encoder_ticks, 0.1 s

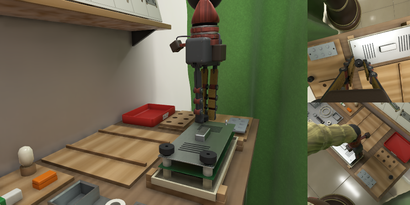R joints 28 15 37 95 -1 34 -158, 496 -247 905, -1 0 -100, 76 65 -1, 28. Torso joints 255. Camera 705 248 1056, -16 -96 -22, -98 18 -3
2365,2223,2464,3124,2042,2430,249,28,255

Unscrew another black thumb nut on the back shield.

2367,2225,2463,3121,2047,2435,579,39,255
